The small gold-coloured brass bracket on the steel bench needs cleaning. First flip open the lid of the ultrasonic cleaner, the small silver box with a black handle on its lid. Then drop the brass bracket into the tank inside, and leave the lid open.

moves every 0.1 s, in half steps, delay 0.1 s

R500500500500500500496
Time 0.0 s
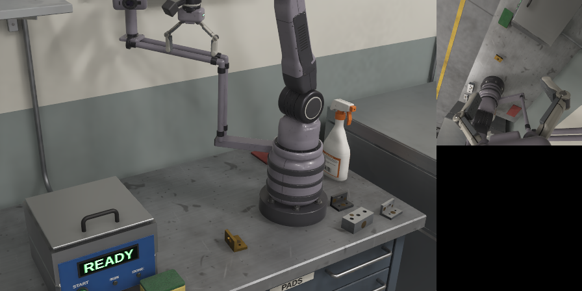C525 R488594566501600502403501525092

R493516492496506505500
R481540481489514515492
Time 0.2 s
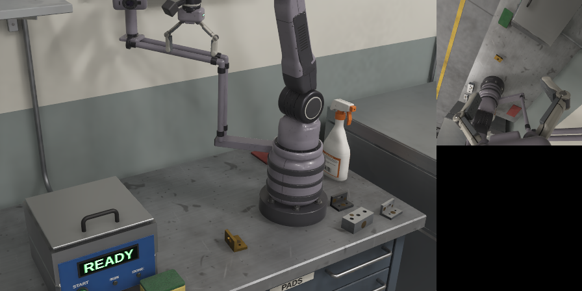C525 R488594565501600502403500525091

R475556474487520521500
R470558473486524522496
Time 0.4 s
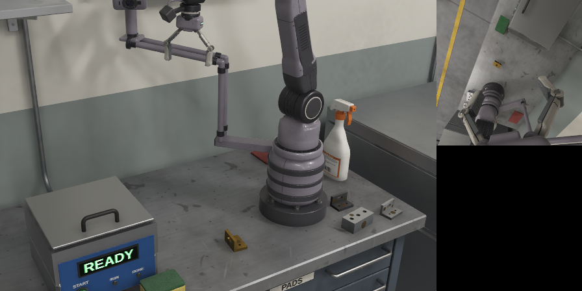C525 R486599563495600498405496531084

R468556472486524522500
R468556472485522521495
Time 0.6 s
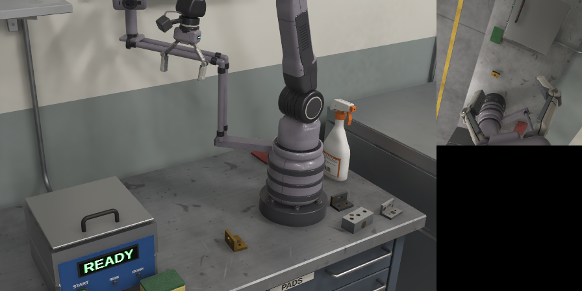C525 R483606560486599494409490540081

R470558473485522521500
R470558473486522522495
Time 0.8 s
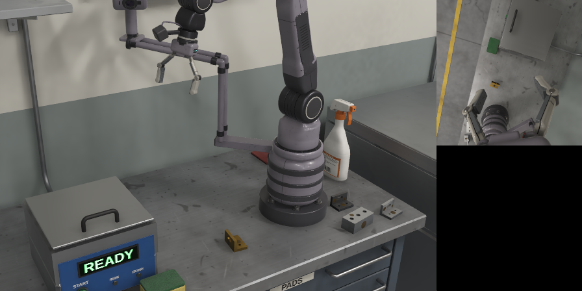C525 R479612557478597490414486548076

R470556473485522524500
R470556473485522524495
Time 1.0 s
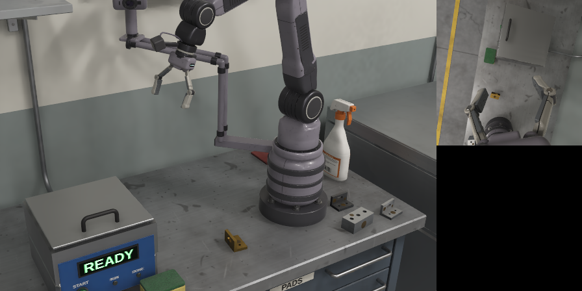C525 R476618554469594487419481556073

R470558473486524522500
R467558474486524522495
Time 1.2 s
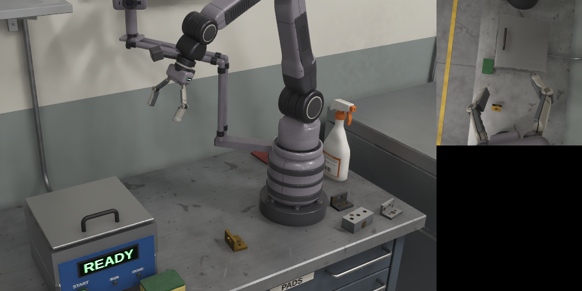C525 R473624551460590485426478564069

R467556474486522522500
R469554475485522521500
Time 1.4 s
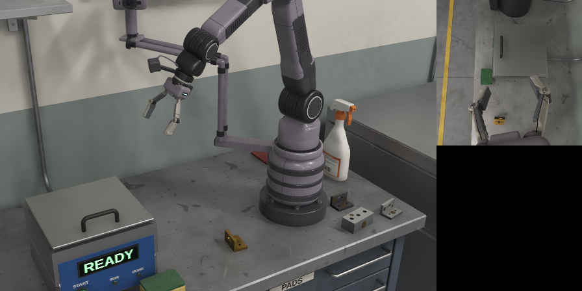C525 R470629549453587485432476569065

R479540482488516516500
R492518491494508508500
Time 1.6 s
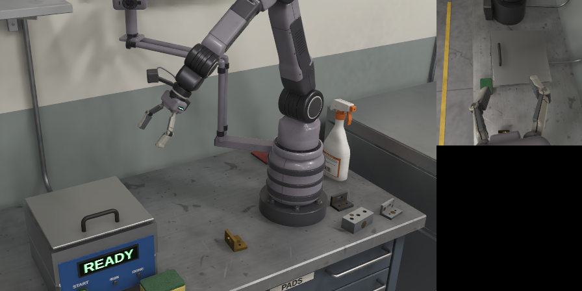C525 R466636545444581484441475577065

hold
hold
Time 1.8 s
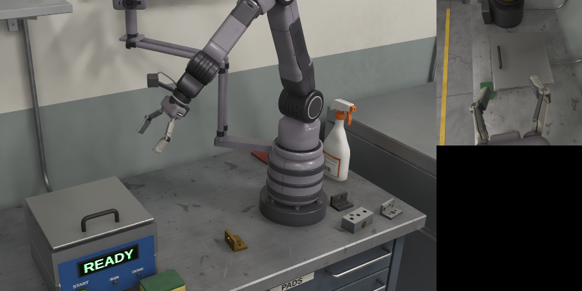C525 R465638545442580484443475578065

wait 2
R485518489501502498496
R471538479502504497491
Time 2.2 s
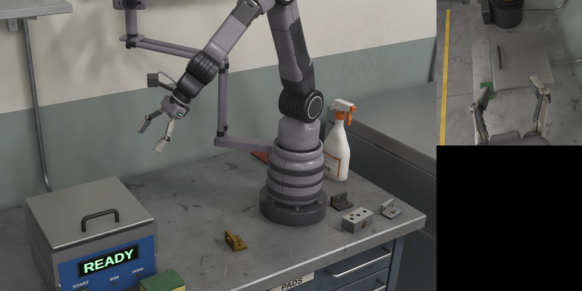C525 R466637545442580484443475578065

R465548477502504497500
R466548475502504497491
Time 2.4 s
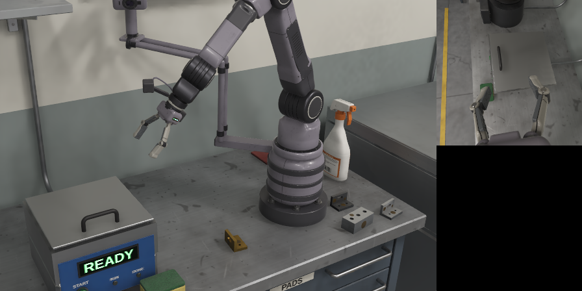C525 R463641543443581485444475579061

R466548475501506496500
R465548474501506496495
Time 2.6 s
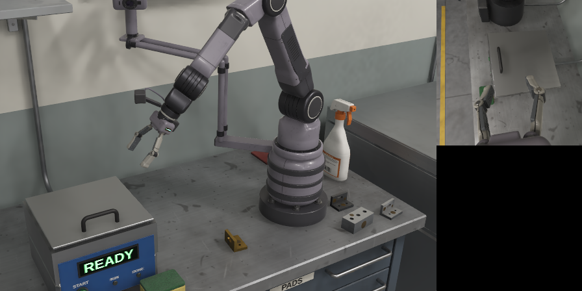C525 R459646540444582487445475580052

R463548476502504497500
R465548474502504497494
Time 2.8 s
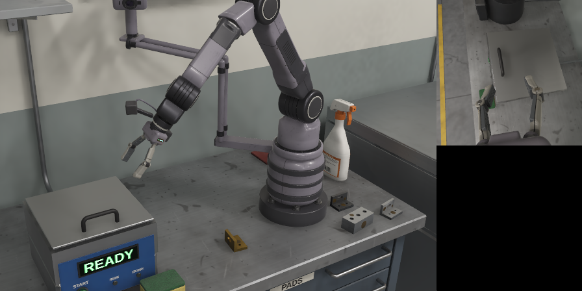C525 R455652537445583489447476581049

R465548474502506497500
R465546474502506497495
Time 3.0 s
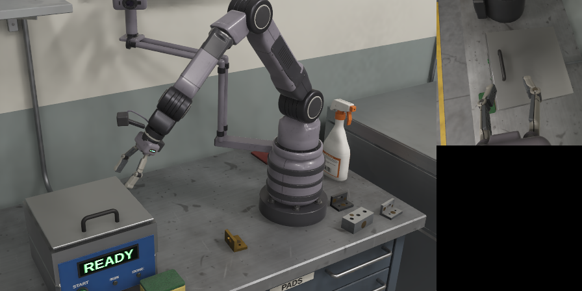C525 R452656535446583490447475581046

R466546475502504497500
R468542476501504498500
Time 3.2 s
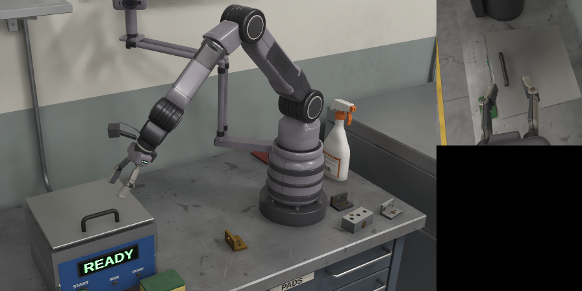C525 R447662532447584492449475582040

R479526485
hold
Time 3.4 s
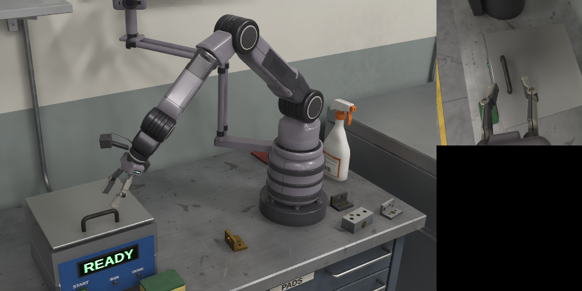C525 R444667529447585494450475583039

R500500500500500500500
hold
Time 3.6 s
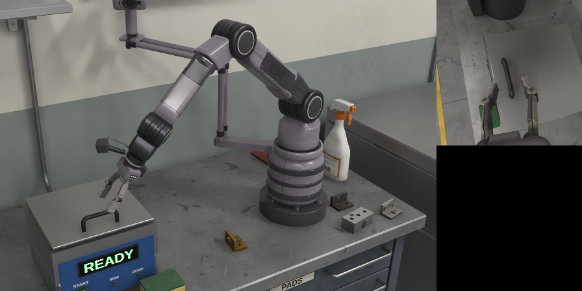C525 R443668528447585494450475583039

R498502499500500500497
R493512500
R486524499500500500496
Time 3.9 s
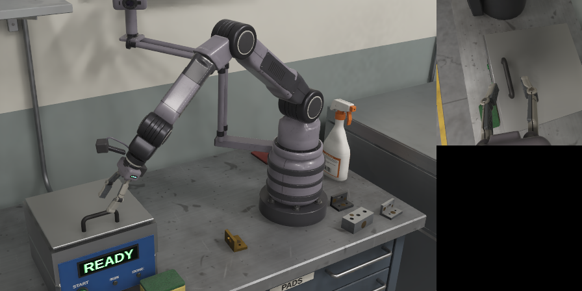C525 R443668528447585494450475583037

R482530497
R482530497
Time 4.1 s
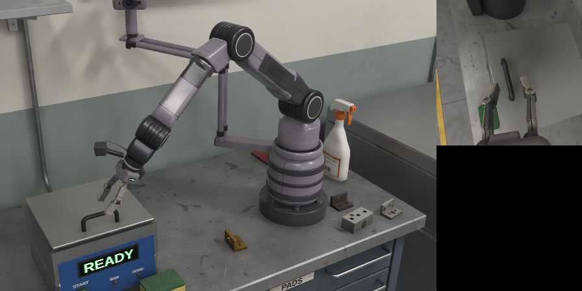C525 R441670528447585494450475583034

R482530497
R484528498
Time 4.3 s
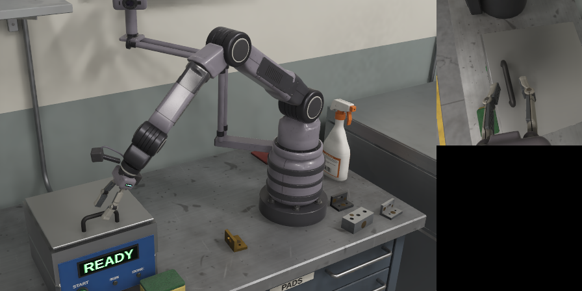C525 R440674528447585494450475583034

R491516498
R497506500500500500497
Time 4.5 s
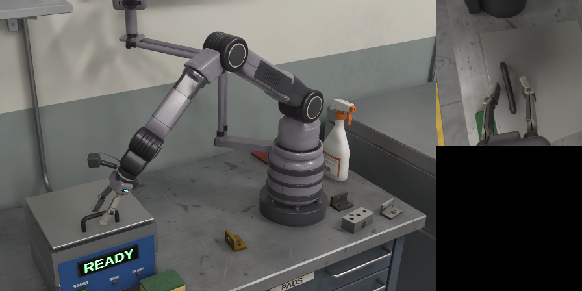C525 R438677528447585494450475583033

hold
R500500500500500500473
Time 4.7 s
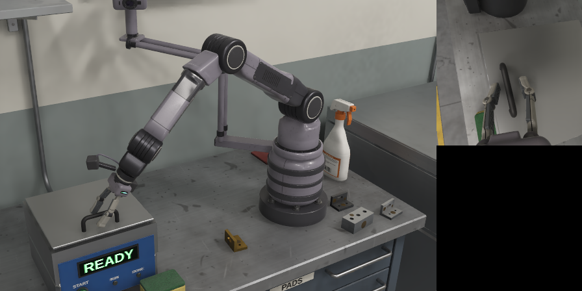C525 R437677528447585494450475583033

hold
hold
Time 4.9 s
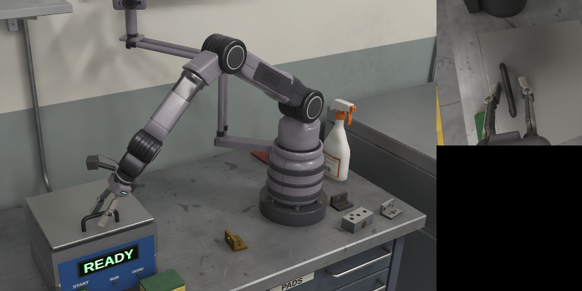C525 R437677528447585494450475583027

hold
hold
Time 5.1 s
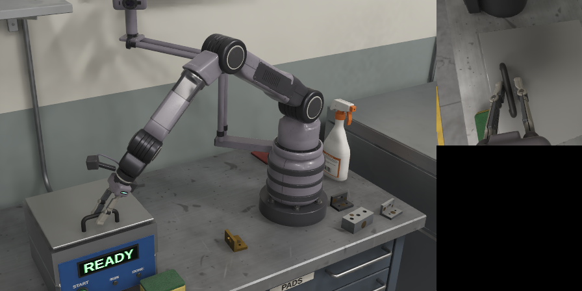C525 R437677528447585494450475583016

hold
hold
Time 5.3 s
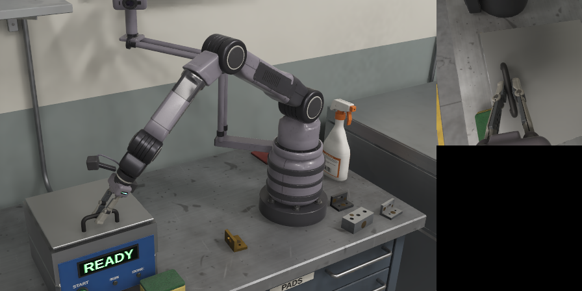C525 R438678527448585494450475583009

hold
R498488503
R496476505
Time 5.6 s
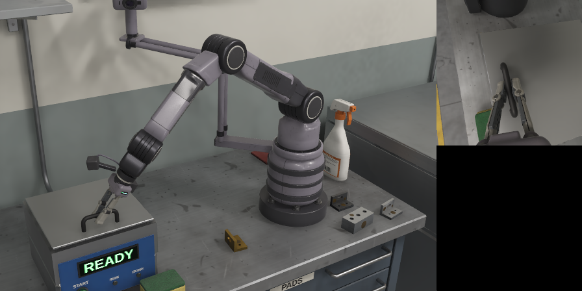C525 R438678527448585494450475583009

R495462506498500499500
R493456510
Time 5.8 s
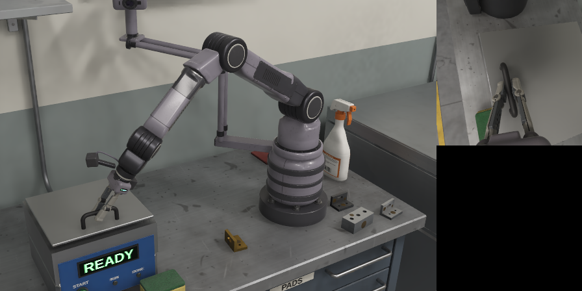C525 R437675528448585494450476583009

R493454512498500499504
R492452514
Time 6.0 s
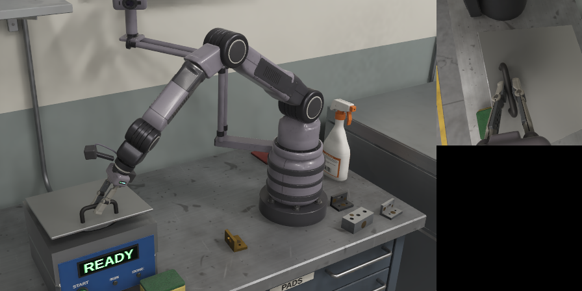C525 R437671528449586493450477583009

R491450518
R489450522499500502500
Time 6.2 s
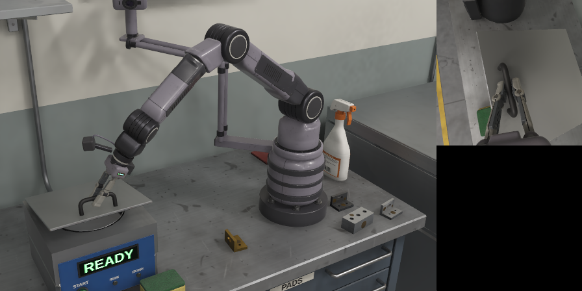C525 R436667529449586493450477584009

R487450525497500500500
R483452527
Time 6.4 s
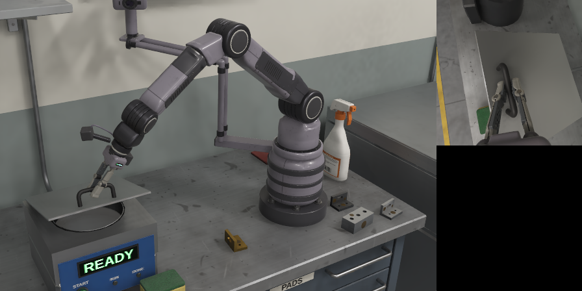C525 R435661531449586492450478584010

R482454529498500499500
R483462527
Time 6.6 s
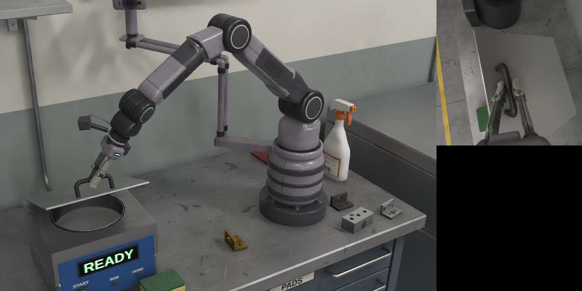C525 R434656534449586491450479584009

R487478521
hold
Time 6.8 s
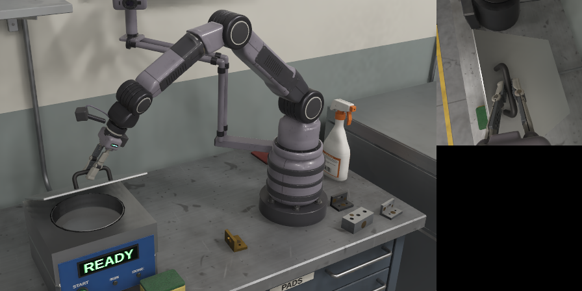C525 R433653536450586491450480584009

hold
R495500506
R494498508
R492486514500500500500
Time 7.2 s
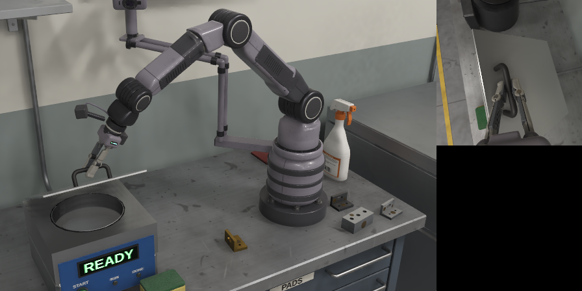C525 R432652536450586491450480584009

R486474522
R480466530500500500500
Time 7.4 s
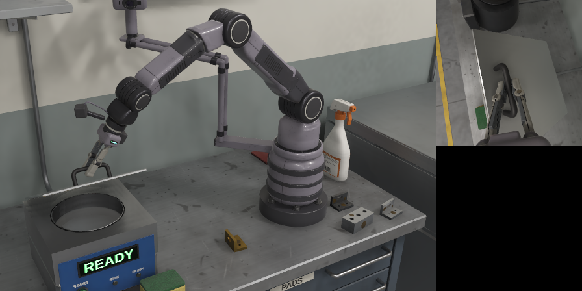C525 R432651537450586490450480584009

R477464535498500499500
R473464540
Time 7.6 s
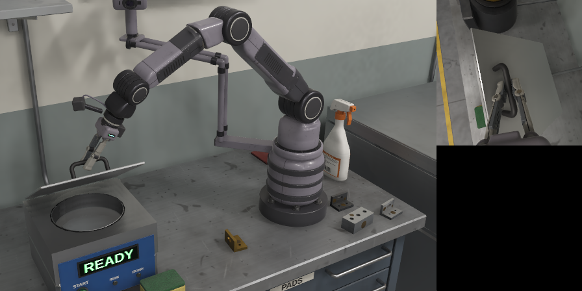C525 R431648539450586490449481584009

R474468543
R472470544499500502500
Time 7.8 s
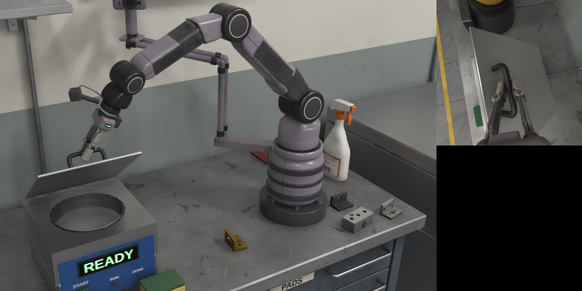C525 R428644542451587489449482584010

R471474546498500499500
R470478548498500499500
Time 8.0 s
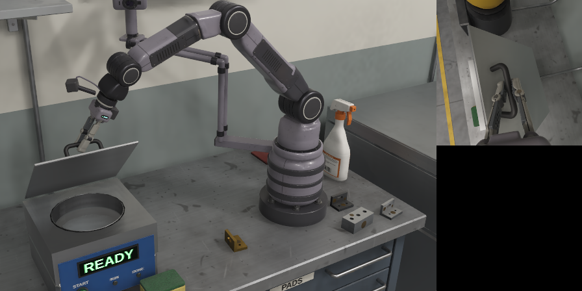C525 R426640546451586489450482585009

R471480550
R471486550500500500490
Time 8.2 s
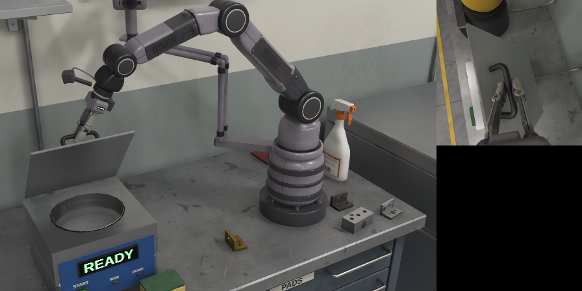C525 R423637551451586488450484585009

R471490550500500497504
R472492549
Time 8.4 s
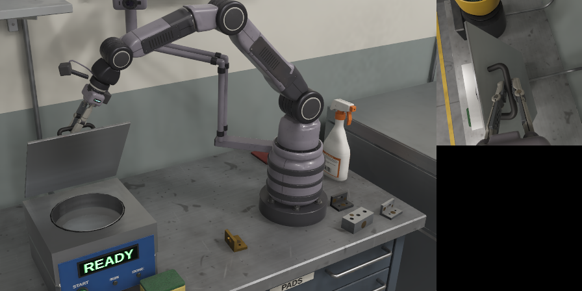C525 R421636554451586487450484585009

R475498541
R484502528500500500500
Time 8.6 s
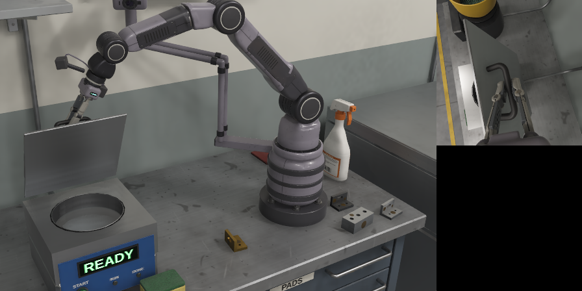C525 R418633560452587487450485585009

hold
hold
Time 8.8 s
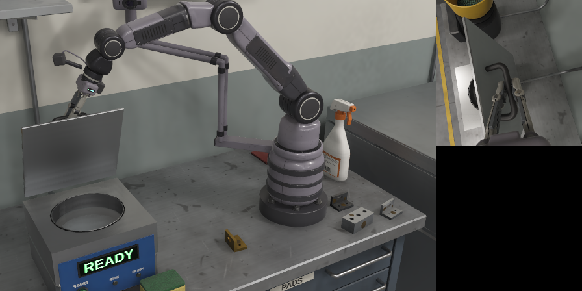C525 R416632563451586487450485585009

hold
R487502518500498497500
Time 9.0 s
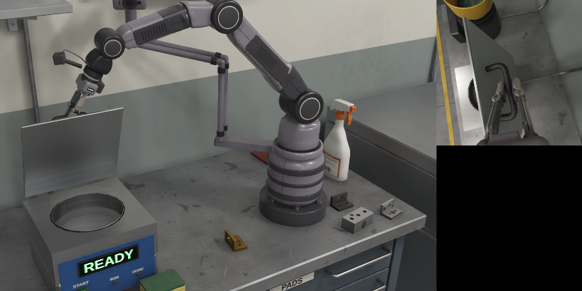C525 R416632563451586486450485585009

R478496533
R472496544
